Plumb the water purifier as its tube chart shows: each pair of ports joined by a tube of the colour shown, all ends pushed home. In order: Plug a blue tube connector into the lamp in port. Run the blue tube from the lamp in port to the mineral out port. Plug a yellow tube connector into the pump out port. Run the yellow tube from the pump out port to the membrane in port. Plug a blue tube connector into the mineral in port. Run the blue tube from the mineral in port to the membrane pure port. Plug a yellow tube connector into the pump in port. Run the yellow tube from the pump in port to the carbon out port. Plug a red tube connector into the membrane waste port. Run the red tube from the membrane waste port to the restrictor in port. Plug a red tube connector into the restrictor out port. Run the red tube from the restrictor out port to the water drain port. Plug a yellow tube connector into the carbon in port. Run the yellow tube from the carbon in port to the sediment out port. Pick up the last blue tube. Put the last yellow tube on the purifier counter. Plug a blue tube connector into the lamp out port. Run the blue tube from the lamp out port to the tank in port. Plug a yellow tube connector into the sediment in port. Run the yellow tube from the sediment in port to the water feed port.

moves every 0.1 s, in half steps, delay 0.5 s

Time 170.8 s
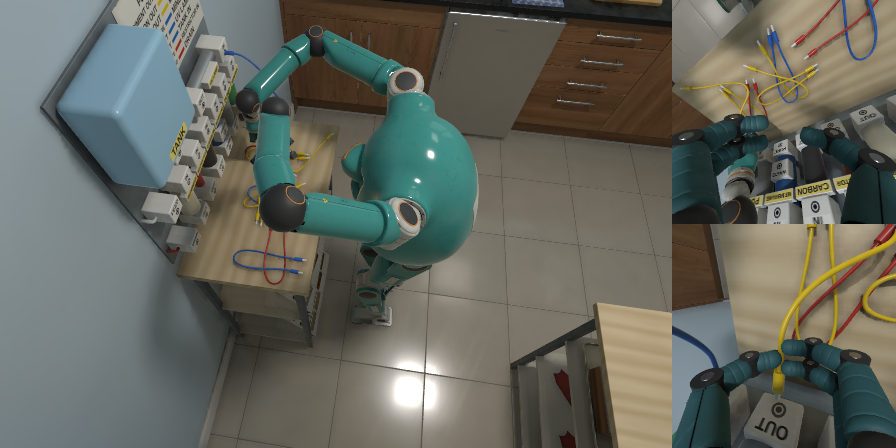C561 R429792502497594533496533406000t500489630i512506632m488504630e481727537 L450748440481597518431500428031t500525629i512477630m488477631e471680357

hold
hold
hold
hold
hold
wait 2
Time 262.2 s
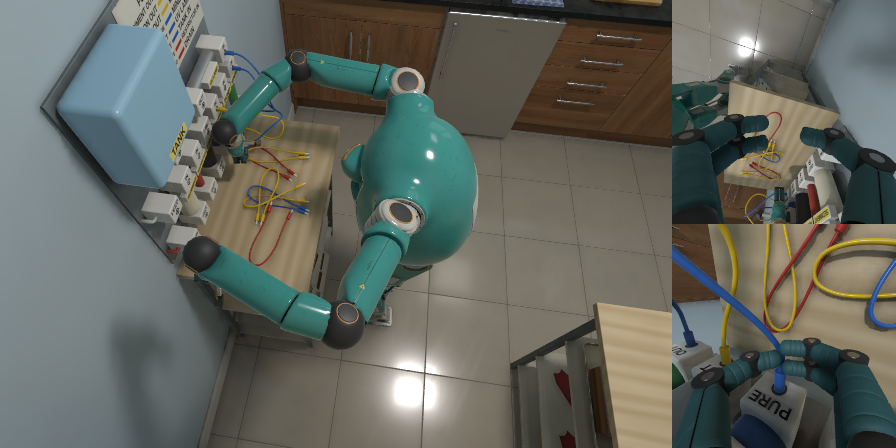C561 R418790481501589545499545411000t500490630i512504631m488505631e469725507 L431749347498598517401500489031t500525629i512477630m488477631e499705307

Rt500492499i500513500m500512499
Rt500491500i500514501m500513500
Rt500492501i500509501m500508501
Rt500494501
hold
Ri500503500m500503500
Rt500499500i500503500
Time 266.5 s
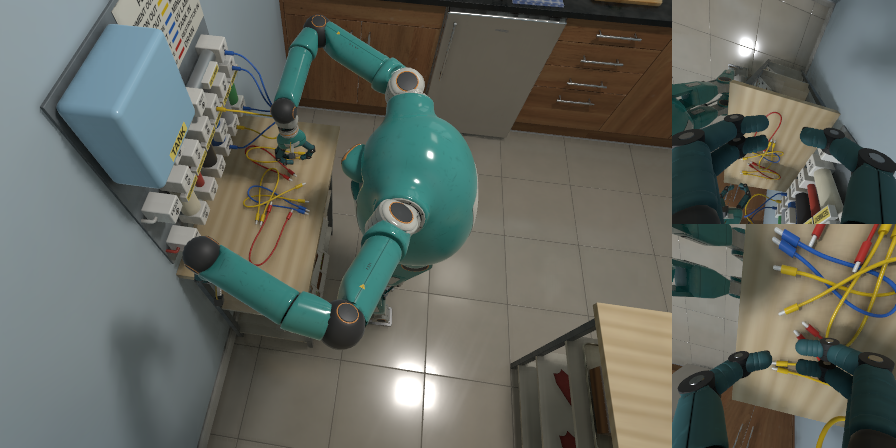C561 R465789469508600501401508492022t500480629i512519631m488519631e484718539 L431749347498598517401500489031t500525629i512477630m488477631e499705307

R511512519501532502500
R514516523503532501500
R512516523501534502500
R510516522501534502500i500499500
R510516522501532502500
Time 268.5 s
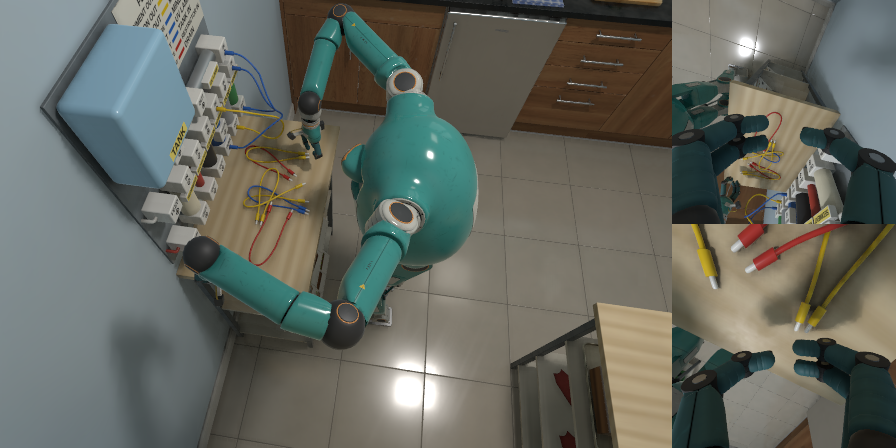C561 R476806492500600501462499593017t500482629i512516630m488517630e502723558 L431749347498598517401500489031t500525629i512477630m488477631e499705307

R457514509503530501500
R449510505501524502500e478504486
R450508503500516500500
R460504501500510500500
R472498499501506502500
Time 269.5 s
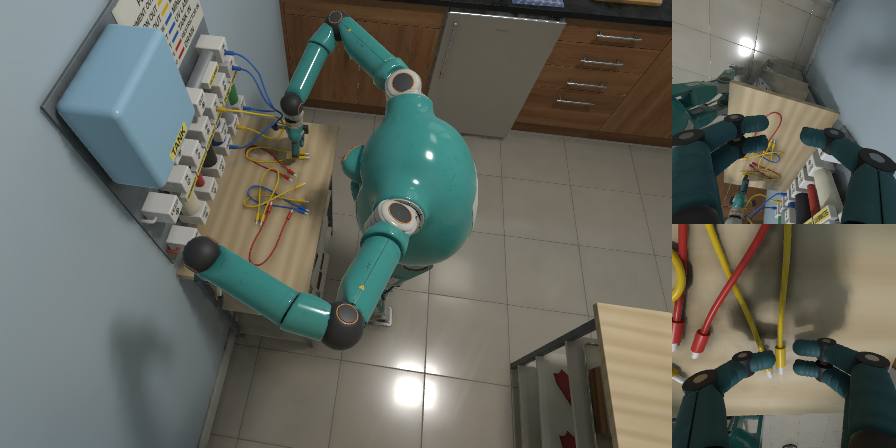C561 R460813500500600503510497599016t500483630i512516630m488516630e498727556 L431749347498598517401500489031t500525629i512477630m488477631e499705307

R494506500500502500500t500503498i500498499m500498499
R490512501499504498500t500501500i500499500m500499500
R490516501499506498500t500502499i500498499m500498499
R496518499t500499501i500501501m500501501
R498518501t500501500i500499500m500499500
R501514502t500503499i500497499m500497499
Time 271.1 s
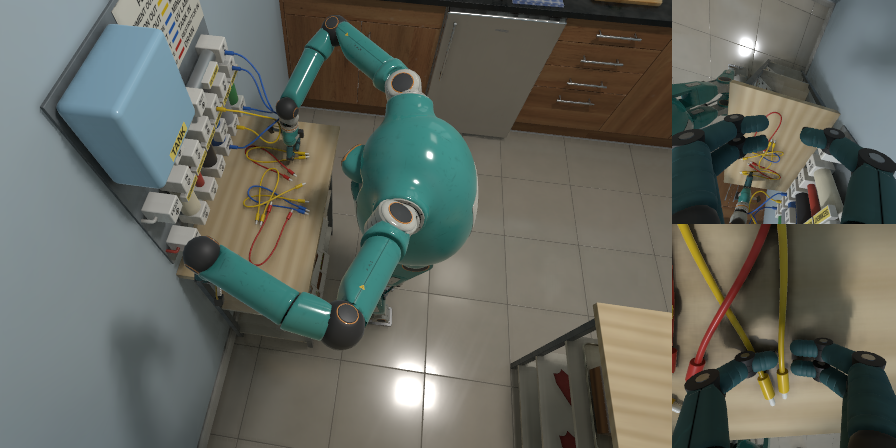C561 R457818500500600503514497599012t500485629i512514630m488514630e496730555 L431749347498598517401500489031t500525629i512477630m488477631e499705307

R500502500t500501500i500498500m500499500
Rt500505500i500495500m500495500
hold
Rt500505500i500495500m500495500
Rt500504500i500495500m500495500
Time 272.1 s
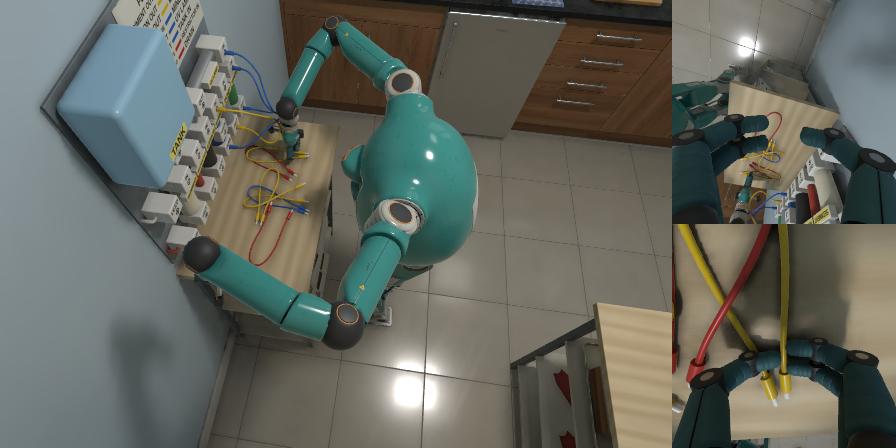C561 R457818500500600503514497599003t500489630i512509631m488509631e496730555 L431749347498598517401500489031t500525629i512477630m488477631e499705307

Rt500505498i500498498m500498498
Rt500508496i500497496m500497497
Rt500511495i500495495m500496496
hold
R500502500t500508496
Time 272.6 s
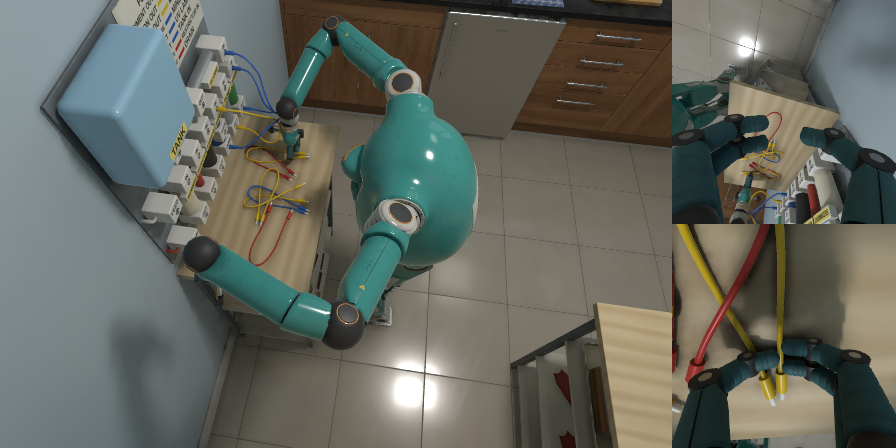C561 R457818500500600503514497599001t500486631i512504632m488504632e496730555 L431749347498598517401500489031t500525629i512477630m488477631e499705307

hold
hold
hold
R500498500
R500494500
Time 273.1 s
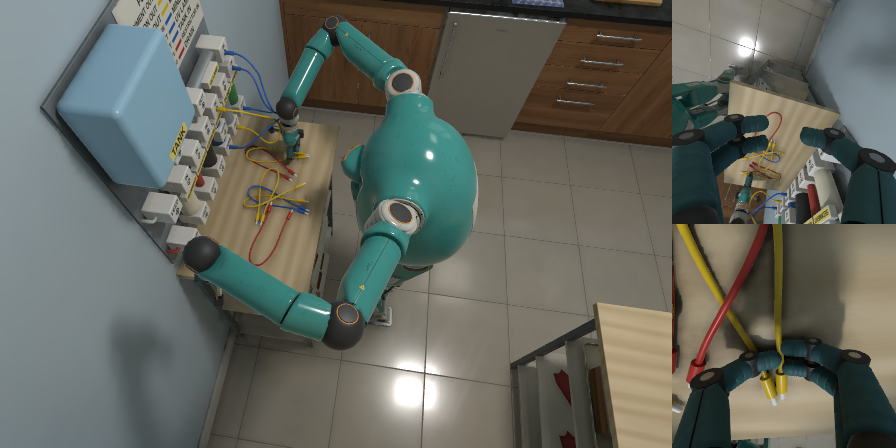C561 R457818500500600503514497599000t500489630i512505631m488505631e496730555 L431749347498598517401500489031t500525629i512477630m488477631e499705307

R500488500
R502482499
R504480499
R509482501
R529484503500490500500
R549486502497478499500
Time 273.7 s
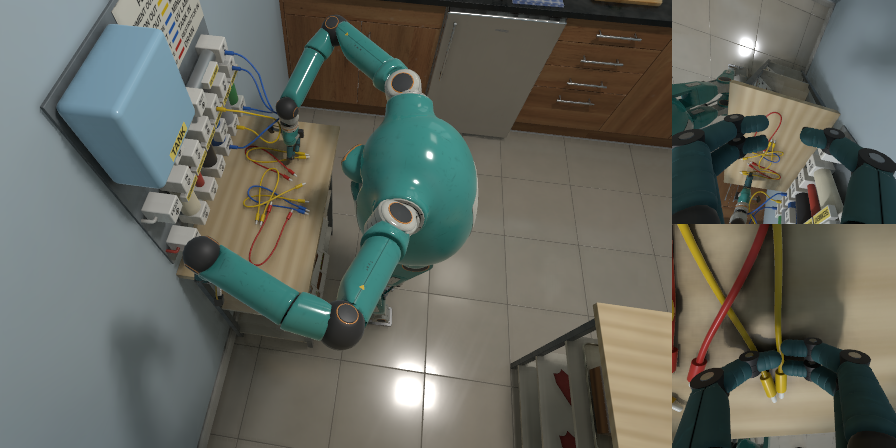C561 R457817500500600503514497599000t500489630i512505631m488505631e496730555 L431749347498598517401500489031t500525629i512477630m488477631e499705307

R556484503497472499500
R553480505497470499500
R541476507497468499500e533476516
R531472508499466498500
R524468508499466498500
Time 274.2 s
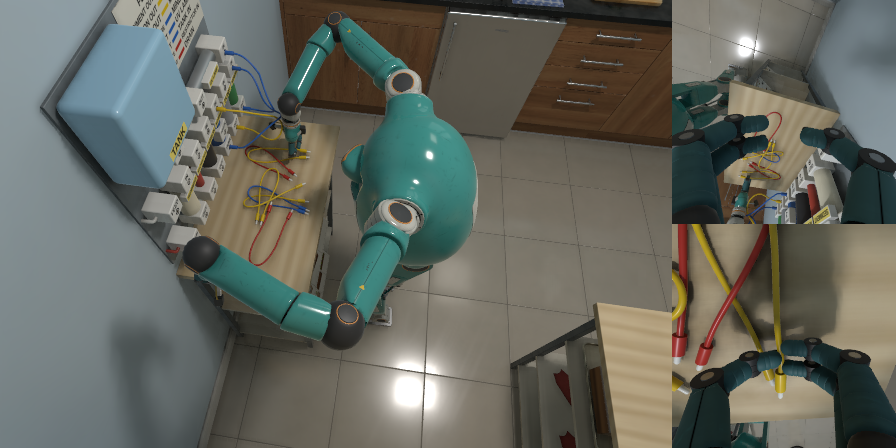C561 R462813500500600503509497600000t500489630i512505631m488505631e500727558 L431749347498598517401500489031t500525629i512477630m488477631e499705307

R522468507499466498500
R518462509500466500500
R515460507500466500500
R513460506500466500500
R508460506499466498500
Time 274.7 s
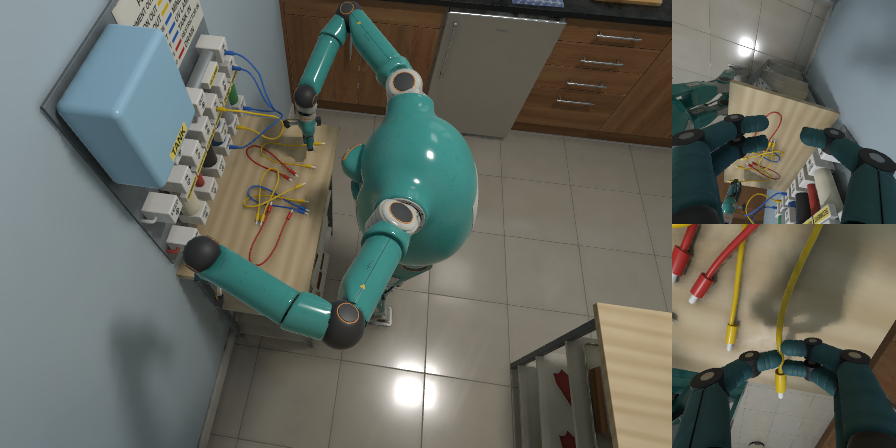C561 R473806501500600501479499598000t500489630i512505631m488505631e509721562 L431748347498598517401500489031t500525629i512477630m488477631e499705307

R506456504499466498500
R503456503500466500500
R501454502500466500500
R500454500500468500500
R497452499500468500500
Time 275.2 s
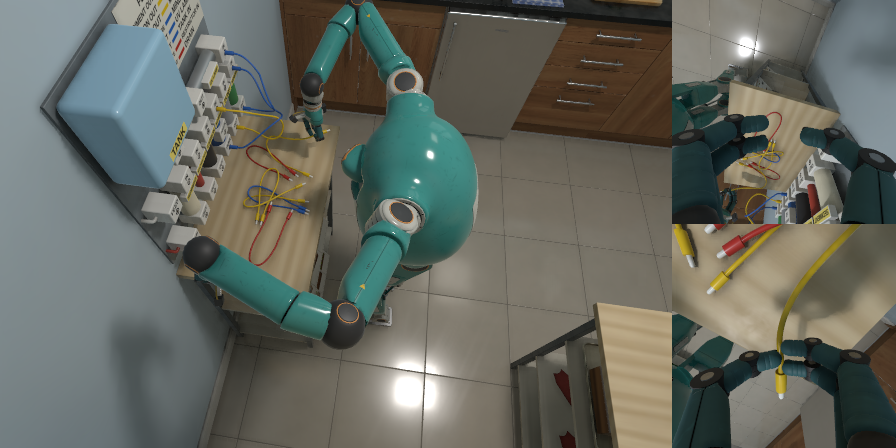C561 R478795503499600501448499586000t500489630i512505631m488505631e516716564 L431749347498598517401500489031t500525629i512477630m488477631e499705307

R499450498500466500500
R500448500500466500500
R500446500501466497500e508478497
R501444497501466497500
R499442496500466500500
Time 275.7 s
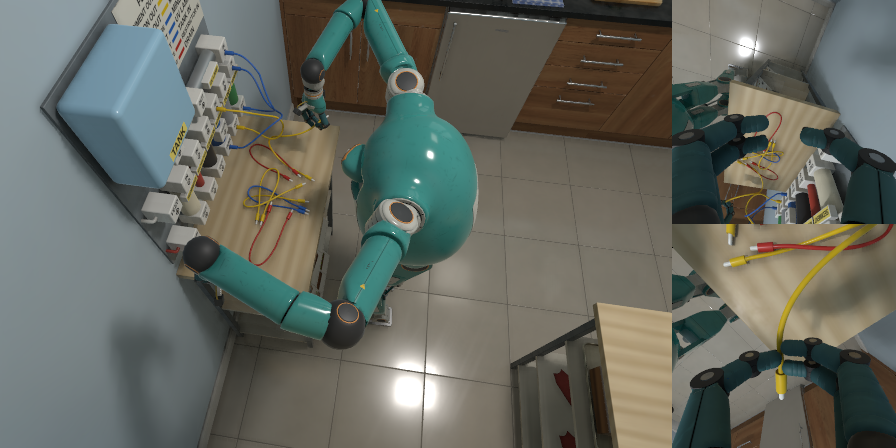C561 R478783504499600500424499565000t500489630i512505631m488505631e520711565 L431749347498598517401500489031t500525629i512477630m488477631e499705307

R499438496500466500500
R499440496500468500500
R499448496500472500500
R499456496500476500500
R499466498500482500500
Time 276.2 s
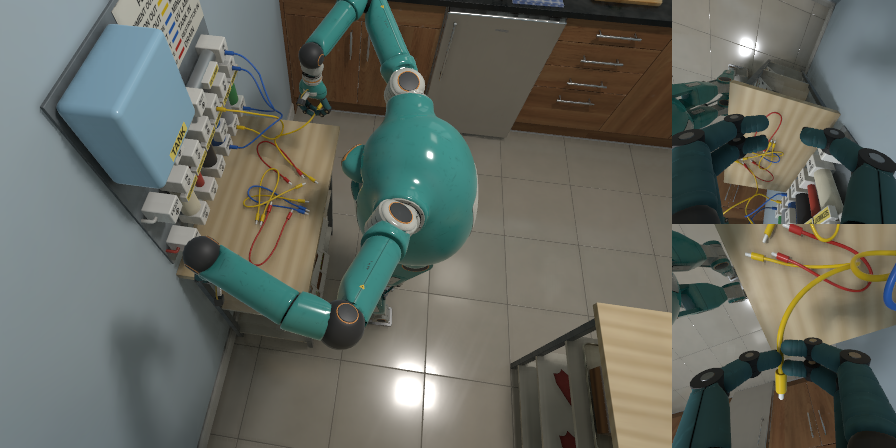C561 R478768503500600501407499536000t500489630i512505631m488505631e523706564 L431749347498598517401500489031t500525629i512477630m488477631e499705307

R500476500500488500500
R500490500
hold
hold
hold
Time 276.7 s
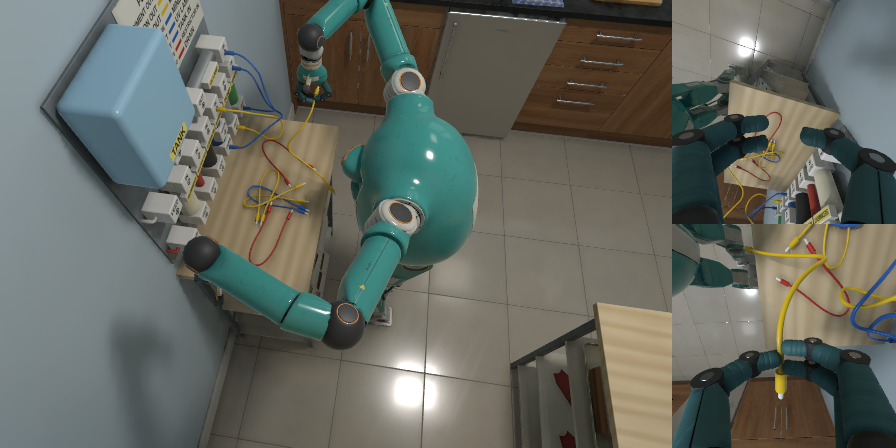C561 R478753502499600500401499510000t500489630i512505631m488505631e523703562 L431749347498598517401500489031t500525629i512477630m488477631e499705307

hold
hold
hold
hold
hold
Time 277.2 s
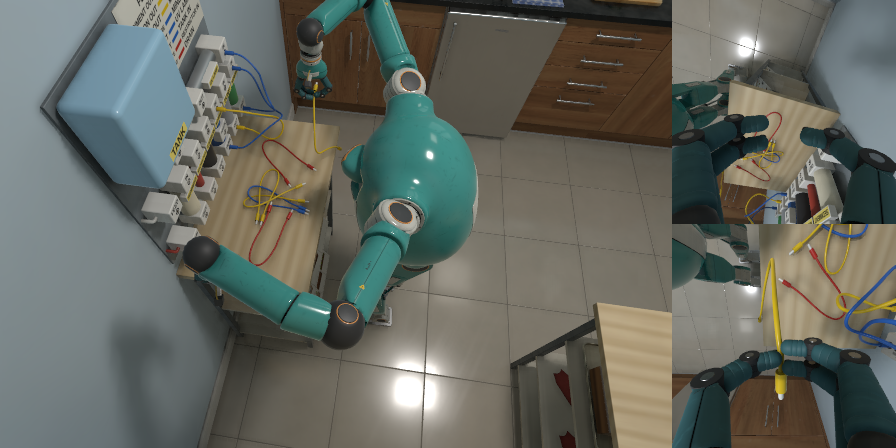C561 R478751502499600500400499507000t500489630i512505631m488505631e522702562 L431749347498598517401500489031t500525629i512477630m488477631e499705307

hold
hold
hold
hold
hold
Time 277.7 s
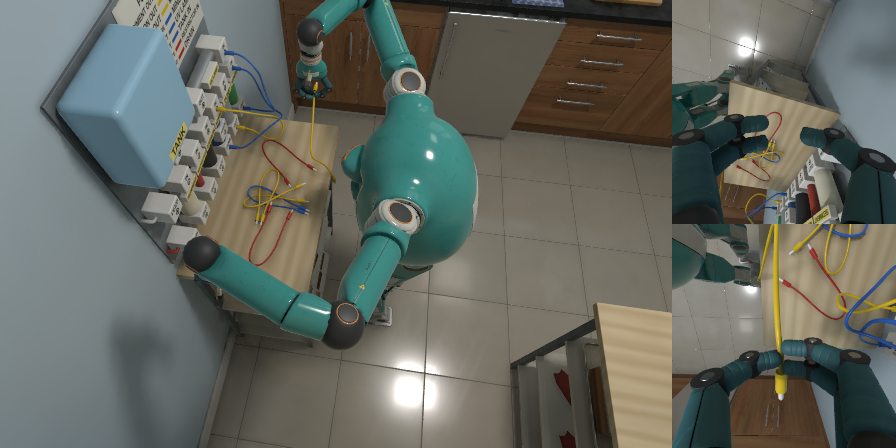C561 R478751502499600500400499507000t500489630i512505631m488505631e522703562 L431749347498598517401500489031t500525629i512477630m488477631e499705307

hold
hold
hold
hold
hold
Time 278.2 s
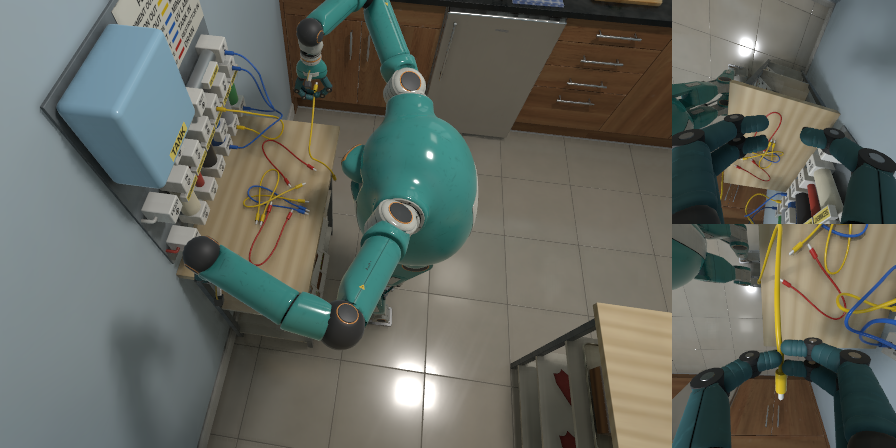C561 R478751502499600500400499507000t500489630i512505631m488505631e522703562 L431749347498598517401500489031t500525629i512477630m488477631e499705307

hold
hold
hold
hold
hold
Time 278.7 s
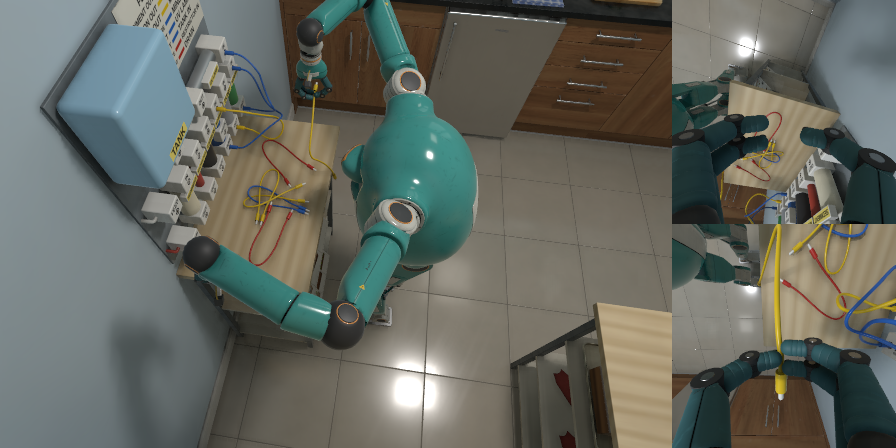C561 R478751502499600500400499507000t500489630i512505631m488505631e522703562 L431749347498598517401500489031t500525629i512477630m488477631e499705307

hold
hold
R500496500500498500500
R499486498499494498500
R498474494499490498500
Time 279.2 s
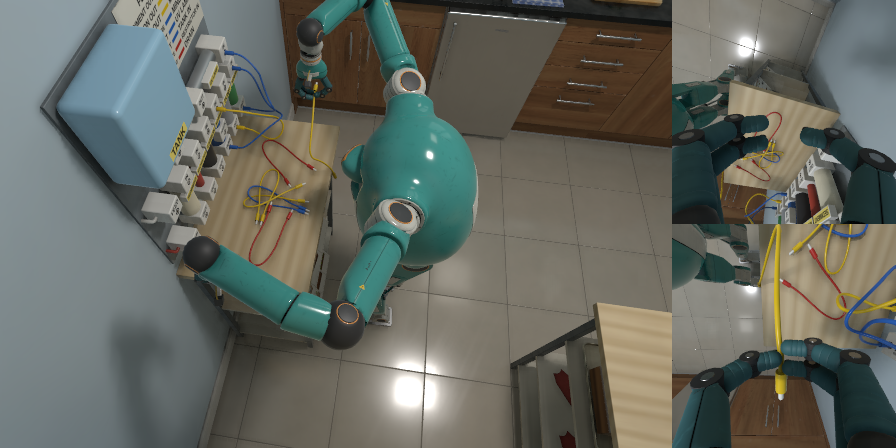C561 R478751502499600500400499507000t500489630i512505631m488505631e522703562 L431749347498598517401500489031t500525629i512477630m488477631e499705307

R497462492501484497500e492482488
R497452492501480497500
R495444491501476497500
R492444490502472495500
R490436489501470496500
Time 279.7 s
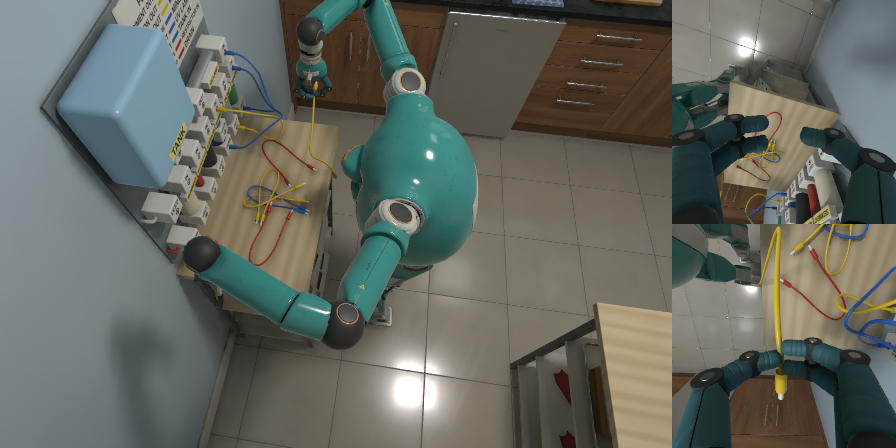C561 R478749502500600500400500504000t500489630i512505631m488505631e522702562 L431749347498598517401500489031t500525629i512477630m488477631e499705307

R488436489501468496500
R486442490502468495500
R485450486502468495500e477472470
R483458487503468497500e483468470
R483464487503468497500e486470471
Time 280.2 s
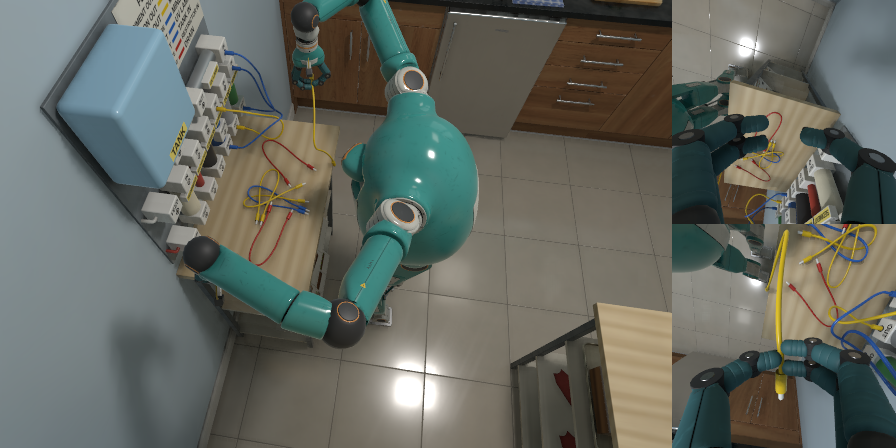C561 R477734500503600502402503481000t500489630i512505631m488505631e516696557 L431749347498598517401500489031t500525629i512477630m488477631e499704307

R483474487502468495500e487472470
R481484488504468494500e487472470
R477494489507468495500e483478470
R472502487509470495500e480482469
R469502485509470497500e478480463
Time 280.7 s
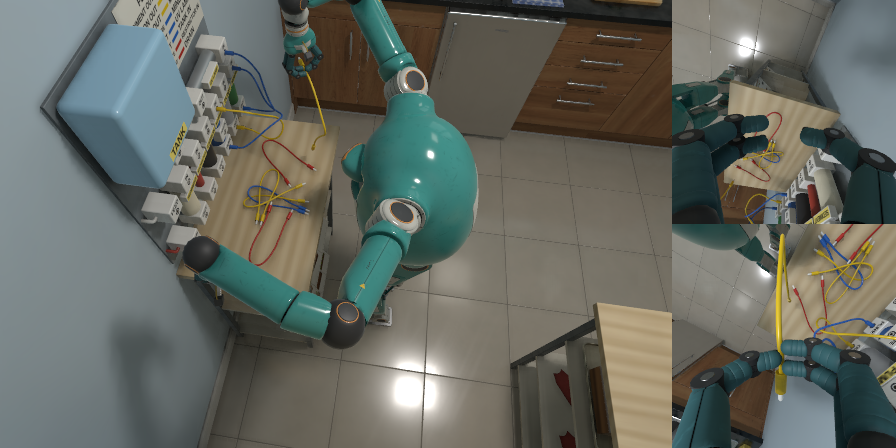C561 R472720497506600505412507452000t500489630i512505631m488505631e510690549 L431749347498598517401500489031t500525629i512477630m488477631e499705307

R465502485511470496500e478480461
R460504484511470494500e475480454
R456504484511470496500e474480452
R453506487513470495500e478482450
R452508489513470495500e476486451
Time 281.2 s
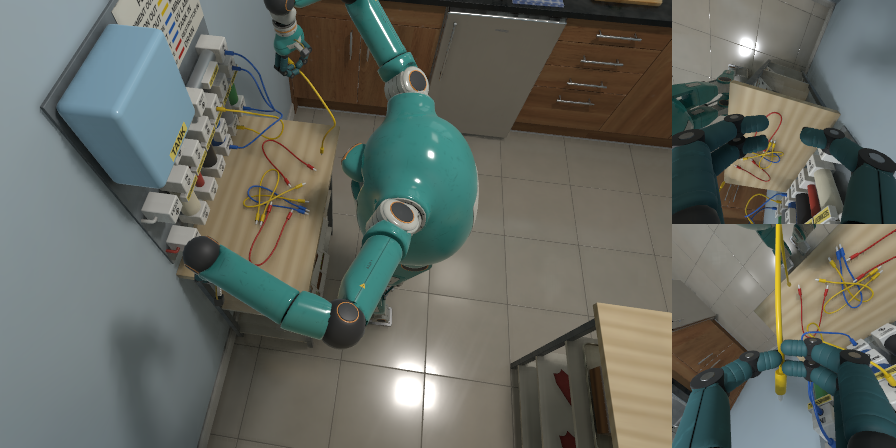C561 R466717493509599512431515429000t500489630i512505631m488505630e505683540 L431749347498598517401500489031t500525629i512477630m488477631e499704307

R453508493513470495500e480488454
R452514496513470495500e480492456
R452520502514472497500e484492461
R456528507514472497500e489494468
R461540516514476497500e492496477
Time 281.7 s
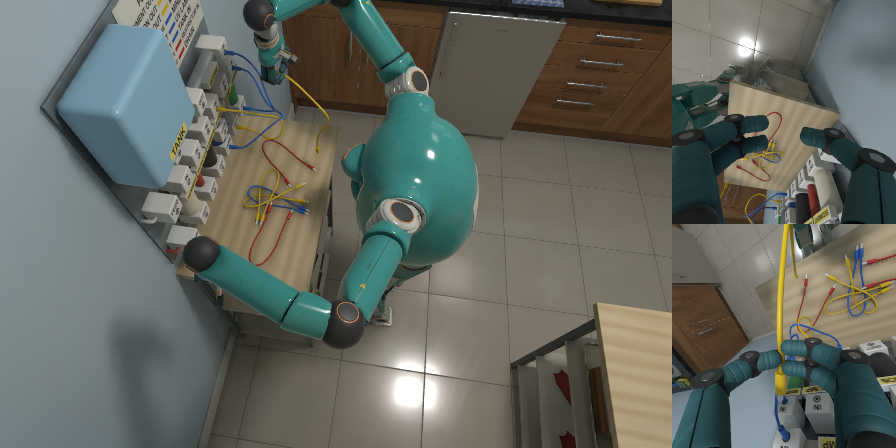C561 R454719490509596526455527415000t500489630i512505631m488505630e498679526 L431749347498598517401500489031t500525629i512477630m488477631e499704307

R467548520513482500500e497496484
R472554523509486501500
R473554525506490500500e489514504
R473556526506492500500
R473550526506492500500
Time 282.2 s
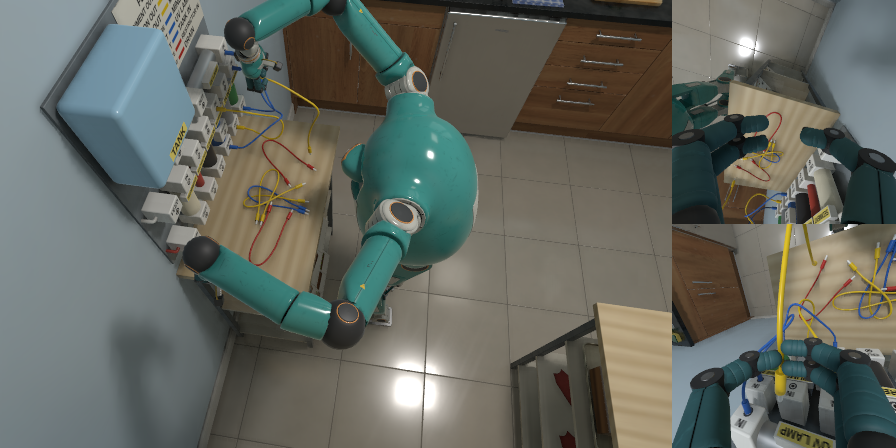C561 R441724491504591540481540410000t500489630i512505631m488505630e494677517 L431749347498598517401500489031t500525629i512477630m488477631e499704307

R476542523504494501500
R480536522502496499500
R484528516502496499500
R489518512
hold
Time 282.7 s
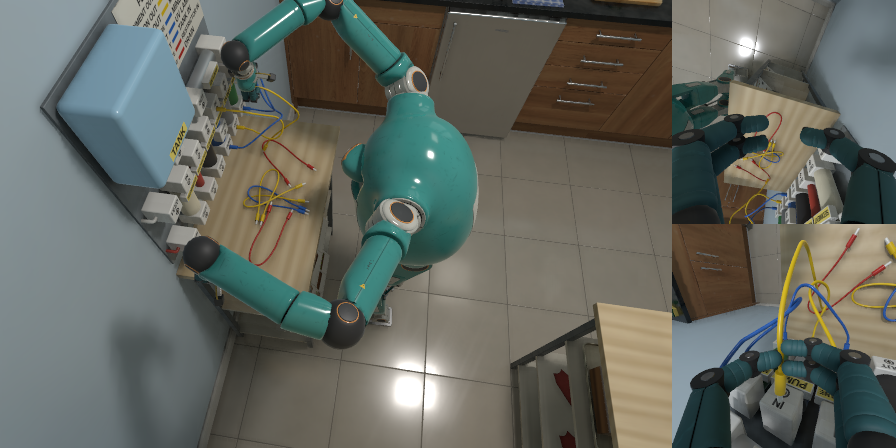C561 R433739498500588548491548413000t500489630i512505631m488505630e491681517 L431749347498598517401500489031t500525629i512477630m488477631e499704307

hold
hold
hold
hold
R504492494 L507504513499496496500
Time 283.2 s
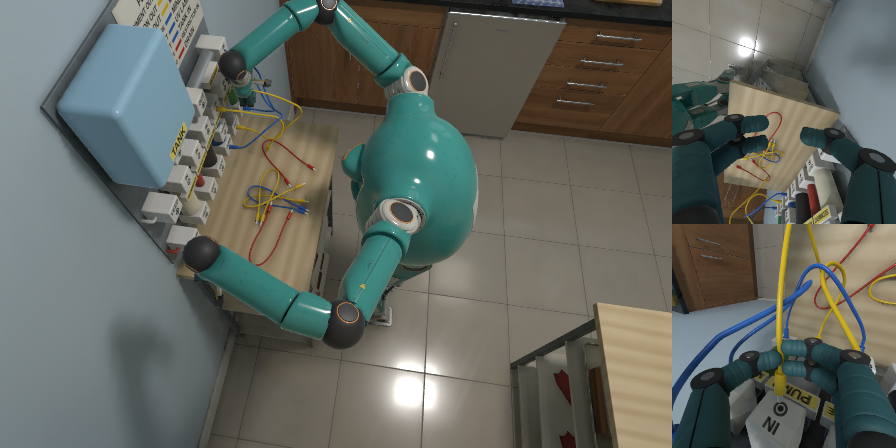C561 R429747503499587550494550413000t500489630i512505631m488505630e488685519 L431749347498598517401500489031t500525629i512477630m488477631e499704307

R509482488 L514508527497492492500
R514474485 L518512540498488488500
R519470483e514478491 L524516549497484484500
R524466479 L528520556496482482500
R530464477 L530522561495482480500t500499500
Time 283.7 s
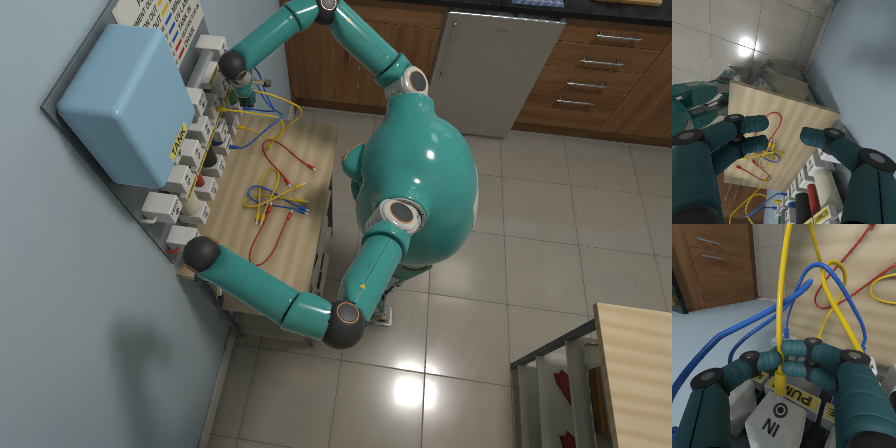C561 R429747503499587550494550413000t500489630i512505631m488505630e489685518 L431749347498599517401500489031t500525629i512477630m488477631e499704307

R532458478 L530518566495480480500
R533464480 L532522565495478479500e467486527
R535468479 L530522566496478478500
R536468477 L528520567496478478500
R539476478497500499500 L527524565494478477500
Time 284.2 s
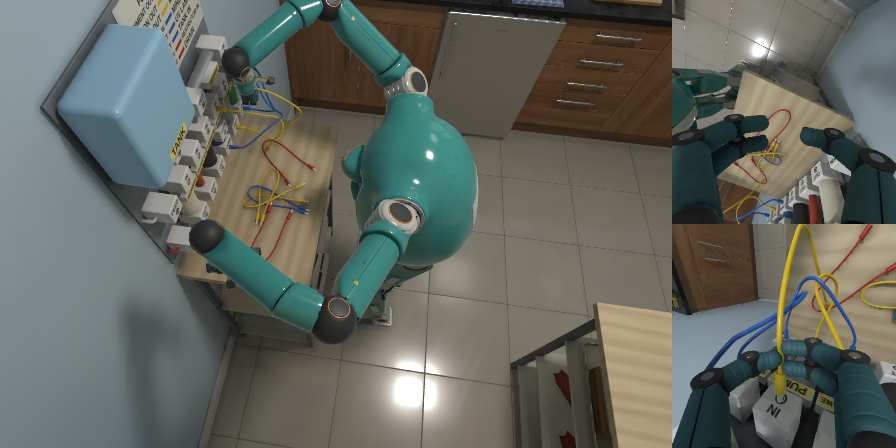C561 R434739498499587550494550413000t500489630i512505631m488505630e492679517 L438753360509599514404513475031t500525629i512477630m488477631e493704310

R541478479 L526522563495478479500m500501500
R544480480496500499500 L525520563496478478500
R546484480496500499500e525482504 L522520562496478478500i500501500e465496538
R543488483496500499500 L518520562498478477500
R535492485496502499500 L513518561498476477500
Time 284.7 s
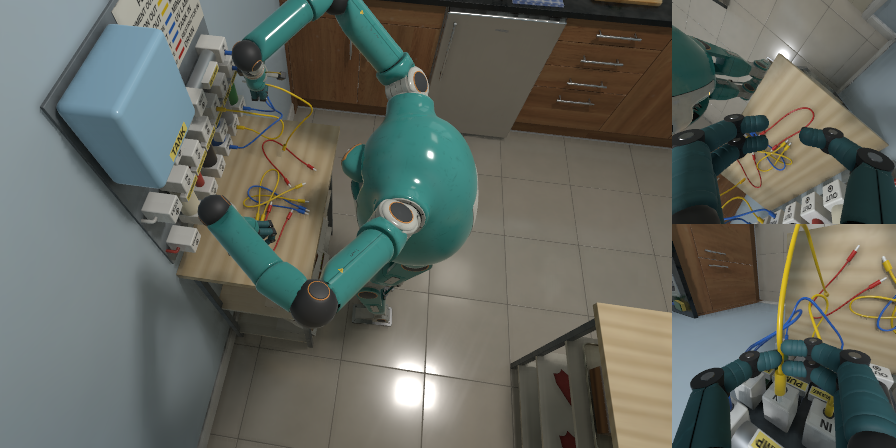C561 R444729491499587550494549413000t500489630i512505631m488505630e497674516 L447759378527596512416529455030t500524629i512477630m488477631e482701319

R524498489 L509520561500476477500
R514498493497500499500 L506518559503476480500
R508498497 L508518559505476479500t500499500
L507516557505476479500
L507518557506478481500
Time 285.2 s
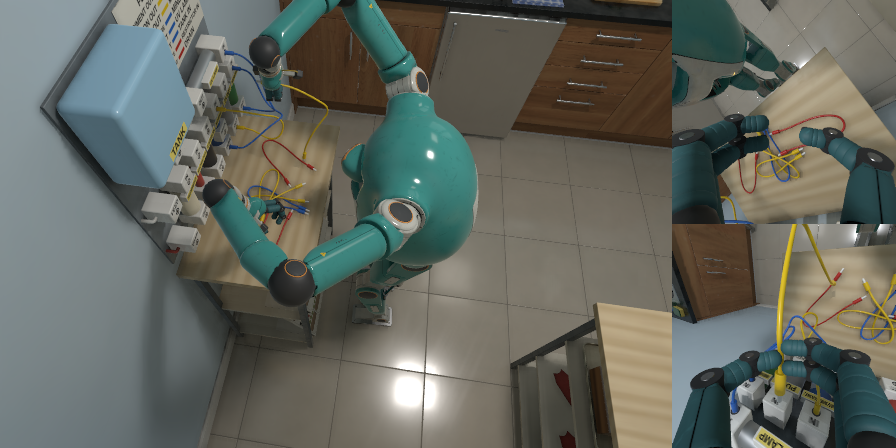C561 R456725486498589546494546411000t500489630i512505631m488505630e503670518 L454764396544589516435543437029t500524629i512478630m488478631e472701329

L507518555508476480500e481516519
L506516553510476480500
L507514555510476480500
L506516553508476480500m500501500
L505516551508476480500
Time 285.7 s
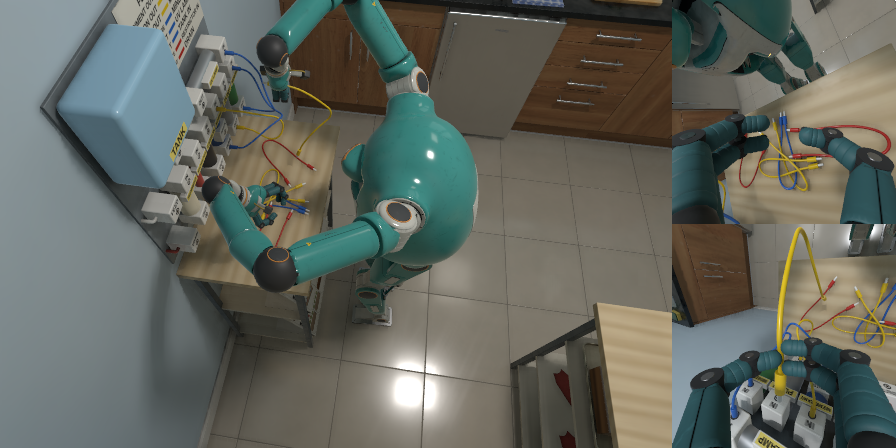C561 R459725485498589545494545411000t500489630i512505631m488505630e504669518 L456769412556578529461555426028t500523629i512478630m488478631e465706337

L505516551510476480500
L505516551510476481500
L505516549509476482500
L507516549508476480500
L507514549510476480500
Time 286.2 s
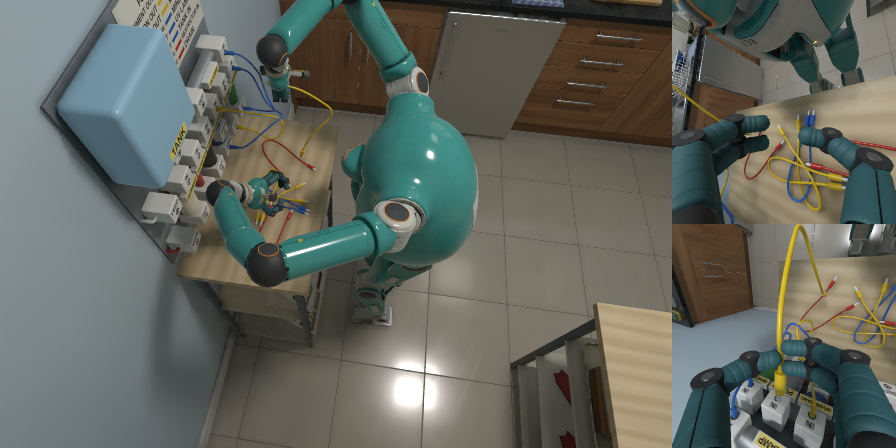C561 R458725485499589545494545411000t500489630i512505631m488505630e504669518 L458773428561563547490565425028t500523629i512478630m488478631e460713341

L505514549510476480500
L504514547508476480500
L504514547508474480500
L504514547508474480500
L503514545508476480500
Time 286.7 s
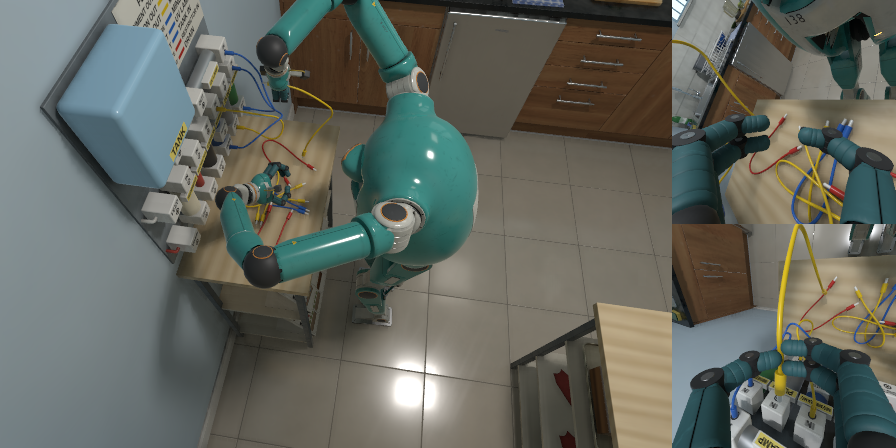C561 R458725485499589545494545411000t500489630i512505631m488505630e504669518 L460777442559547565520570432027t500523629i512478630m488479631e457722343

L503512544510476480500
L502512542510476480500
L501510538507478483500
L501506532505482485500
L502504523505486490500
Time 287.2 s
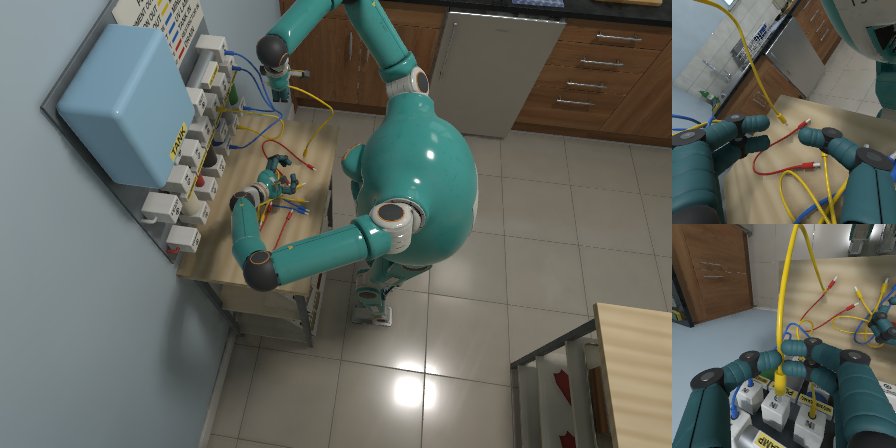C561 R458725485499589545494545411000t500489630i512505631m488505630e504669518 L461781456550531581548568445027t500523629i512478630m488479631e455733345

L502504516504492494500
L501502508503496497500
hold
hold
hold
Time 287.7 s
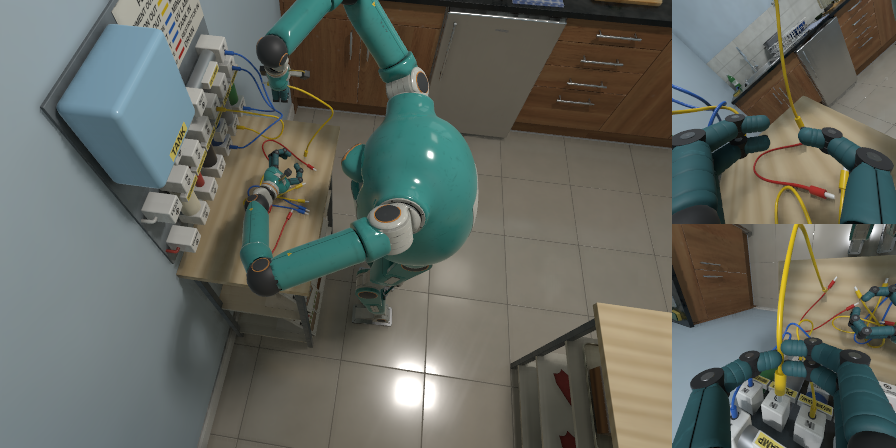C561 R458725485499589545494545411000t500489630i512505631m488505630e504669518 L461783467537518591568561460027t500523629i512478630m488479631e455745346

L503504503499500496500
L507510508497498491500
L511516513493496487500t500498500i500501500m500502500
L514518516495496485500t500500501i500500501m500501500
L516520520494496483500t500498500i500501500m500502500
L516522522493496479500t500501500i500500501m500500501
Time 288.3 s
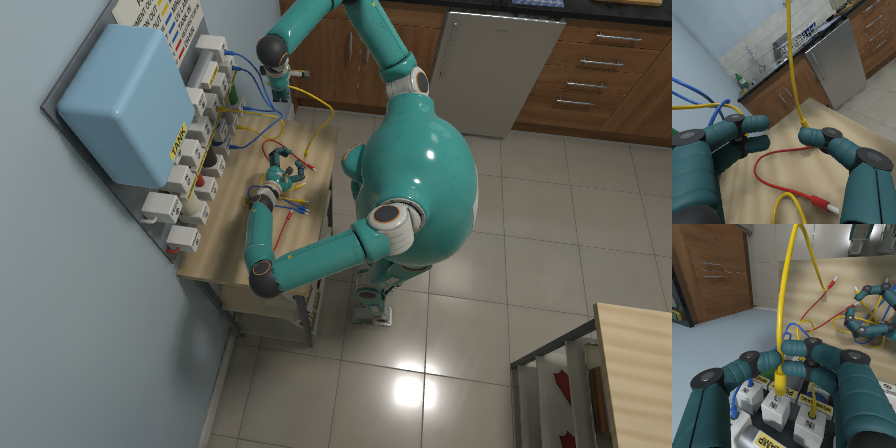C561 R458725485499589545494545411000t500489630i512505631m488505630e504669518 L462783468535516592571560463027t500523629i512478630m488479631e455747346

L518520526492496477500t500498499i500502499m500502499
L516520528492496477500t500499500i500501500m500499500
L516516528492496477500t500499500
L515514531491494480500m500499500
L515512531492496484500
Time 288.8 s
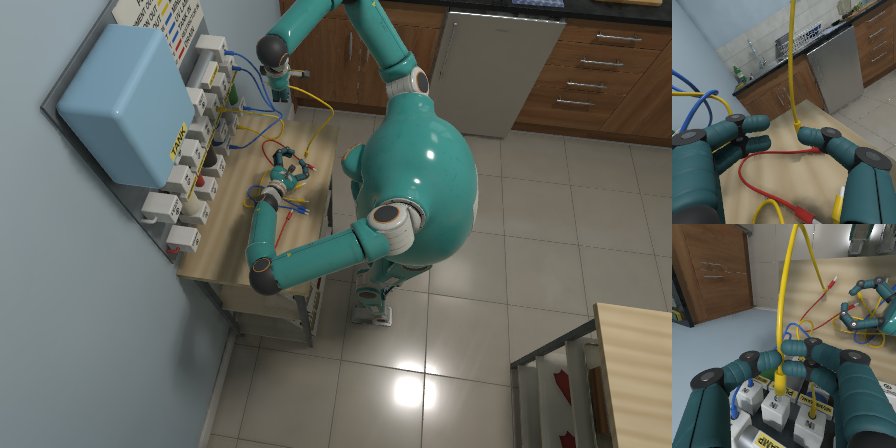C561 R458725485499589545494545411000t500489630i512505631m488505630e504669518 L465788473534516593580548462025t500522630i512479631m488480630e455750351

L513510531495498487500
L513506530497498492500
L509504525
L504502518
L505502513
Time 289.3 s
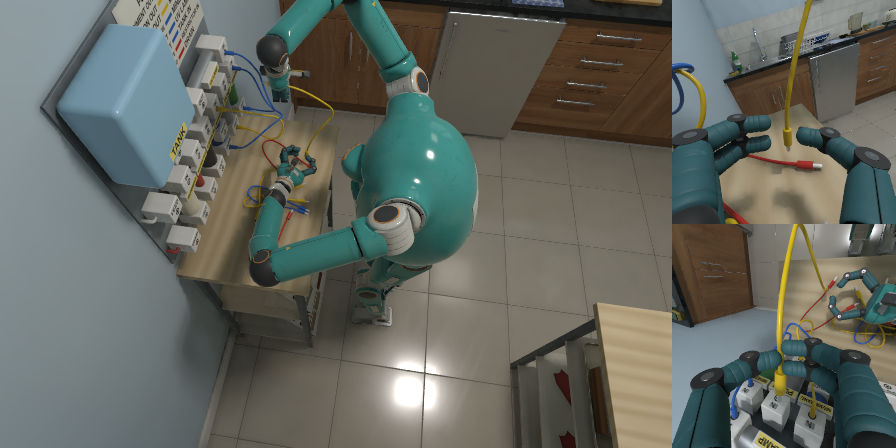C561 R458725485499589545494545411000t500489630i512505631m488505630e504669518 L470793481533517593589527463024t500521629i512480631m488480630e453754358

hold
hold
hold
Lt500495500i500505500m500505500
hold
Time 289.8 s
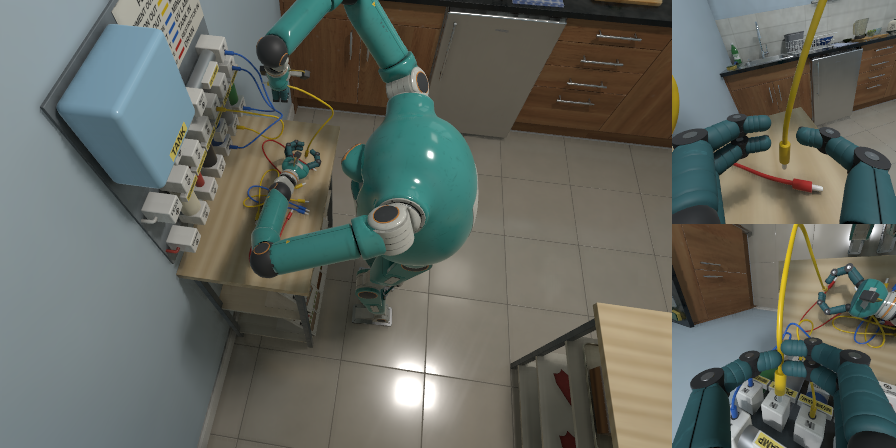C561 R458725485499589545494545411000t500489630i512505631m488505630e504669518 L472794487533517593590522463024t500521629i512480631m488480630e453756364

Li500505500
Lt500497500i500505500m500505500
Li500505500m500505500
Lt500497500i500505500m500505500
Lt500497500i500505500m500505500
